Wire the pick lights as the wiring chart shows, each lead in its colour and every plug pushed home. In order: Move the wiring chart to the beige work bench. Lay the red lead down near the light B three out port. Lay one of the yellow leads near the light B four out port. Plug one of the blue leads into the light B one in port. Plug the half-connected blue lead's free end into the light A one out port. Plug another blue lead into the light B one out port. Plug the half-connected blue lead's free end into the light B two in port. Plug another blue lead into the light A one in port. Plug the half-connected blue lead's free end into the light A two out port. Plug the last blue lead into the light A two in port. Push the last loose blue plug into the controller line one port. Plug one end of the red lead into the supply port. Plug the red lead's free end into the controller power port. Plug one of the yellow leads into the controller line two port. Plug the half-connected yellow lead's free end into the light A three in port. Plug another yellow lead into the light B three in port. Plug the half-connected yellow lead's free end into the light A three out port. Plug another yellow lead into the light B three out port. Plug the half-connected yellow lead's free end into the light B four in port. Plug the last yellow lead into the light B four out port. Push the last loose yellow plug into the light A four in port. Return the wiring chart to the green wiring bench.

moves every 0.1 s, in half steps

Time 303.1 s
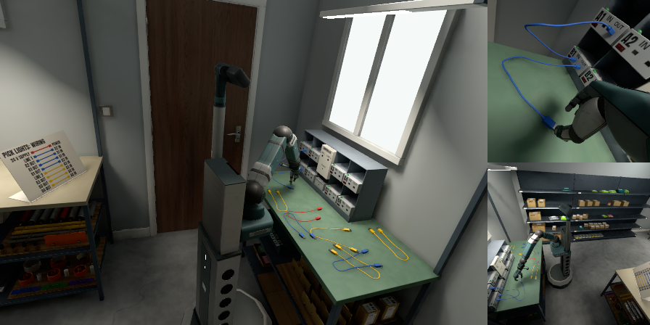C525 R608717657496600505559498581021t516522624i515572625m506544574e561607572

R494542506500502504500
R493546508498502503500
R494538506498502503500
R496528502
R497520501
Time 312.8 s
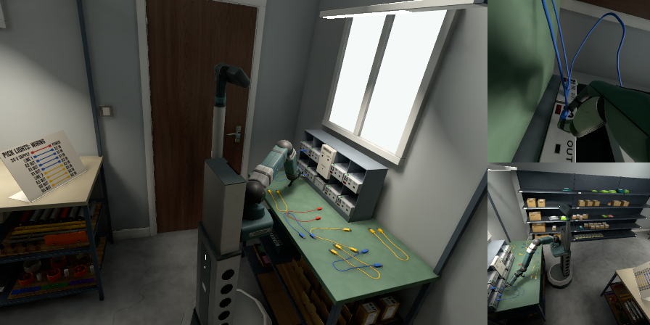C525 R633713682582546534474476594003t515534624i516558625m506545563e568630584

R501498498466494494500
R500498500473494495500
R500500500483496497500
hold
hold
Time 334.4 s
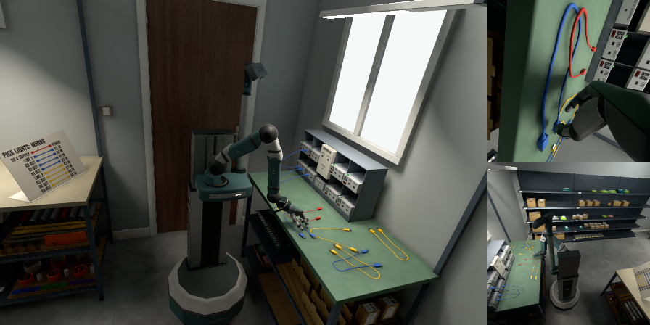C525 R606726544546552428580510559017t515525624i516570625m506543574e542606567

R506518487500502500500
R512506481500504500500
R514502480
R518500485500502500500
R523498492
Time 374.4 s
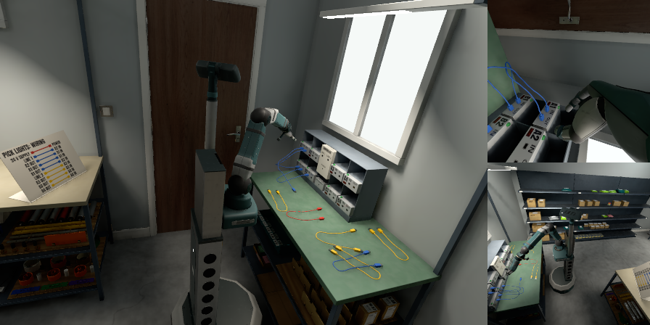C525 R600645678574563523473497596021t515522624i515572625m506543574e529584565

R519558428482508509500
R535580430480510509500
R544594431477512512500
R546598433477512512500
R545594435479510512500
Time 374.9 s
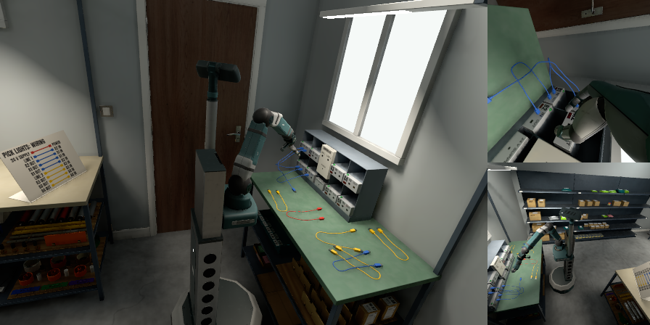C525 R608667658569572503482513597021t515522624i515572625m506543574e533585564

R539582442481510511500
R531568451484508510500
R523548462488506508500
R513528476493504505500
R506512487
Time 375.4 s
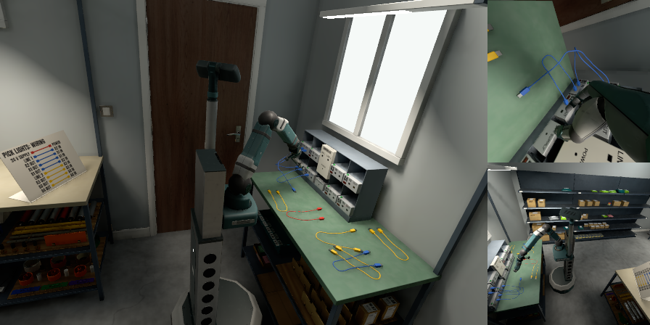C525 R614683647563577490486524596021t515522624i515572625m506543574e540588567

R502504495
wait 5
R498500501
hold
hold
hold
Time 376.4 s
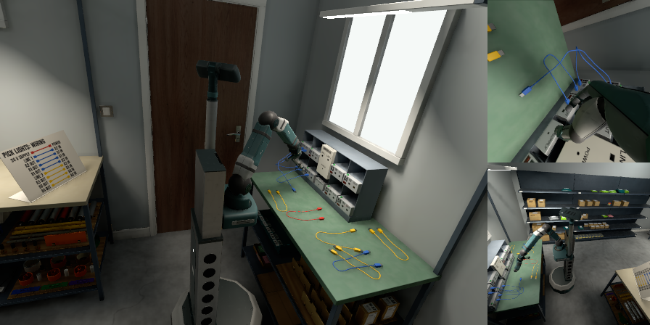C525 R615684646563577489487524596021t515522624i515572625m506543574e540588567

R498500501507514508500
R496502501517530517500
R496504499524542525500
R495506498530550530500
R495506498532554531500
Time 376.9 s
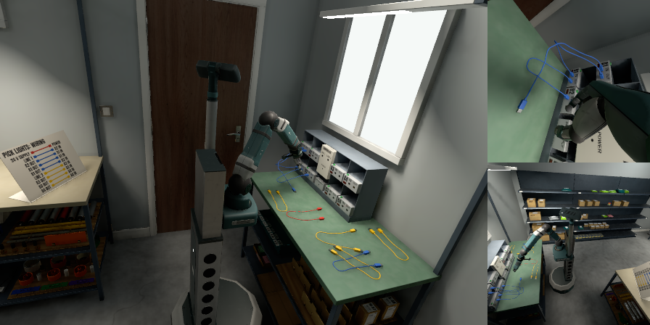C525 R613686646541590488518505598021t515522624i515572625m506543574e540588567

R495506498533554533500
R494508496533554533500
R494508494533554533500
R492508494533552533500
R492510494533552533500
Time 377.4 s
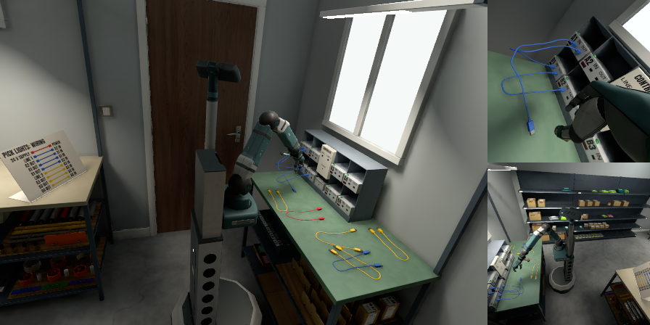C525 R610688645511599503561491579021t515522624i515572625m506543574e540588565

R494510494535552532500
R493510492535552532500
R493510492535552532500
R493510492535550532500
R494510494528540526500
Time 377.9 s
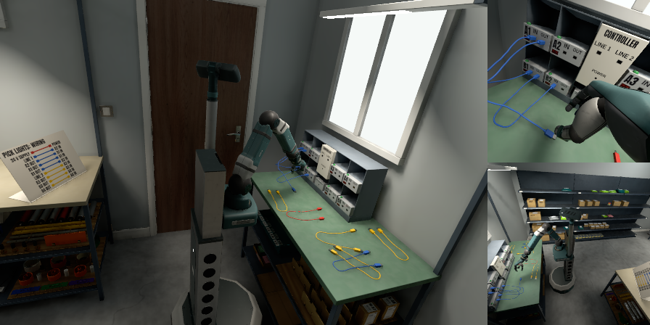C525 R607691645490593535593495537021t515522624i515572625m506543574e540587564

R494508494519528519500
R496504495513518512500
R499502498506510506500
hold
hold
hold
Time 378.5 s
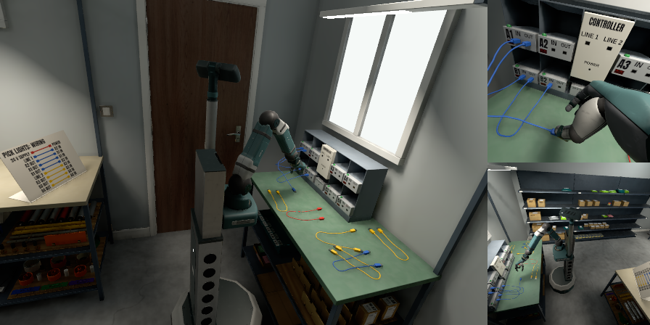C525 R606692644488587547598502522021t515522624i515572625m506543574e540587564

E492499
E470496
E438491
E405485
E381481
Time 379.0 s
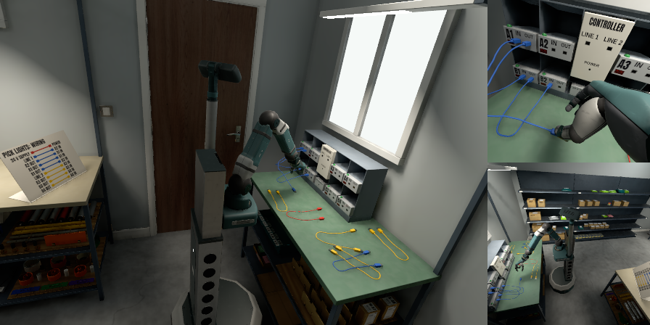C525 R606692644488587547598502522021t515522624i515572625m506543574e540587564

E369480
E373481
E392484
E423488
hold
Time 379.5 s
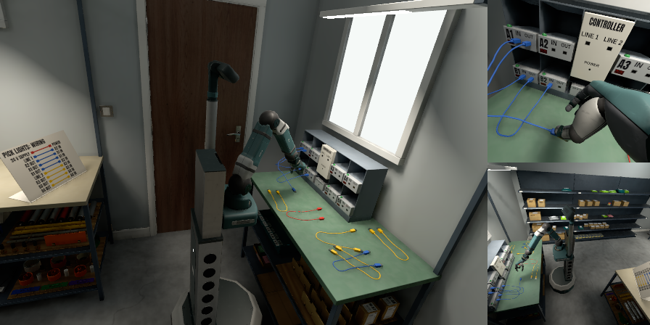C525 R606692644488587547598502522021t515522624i515572625m506543574e540587564

hold
hold
hold
hold
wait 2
B500500502
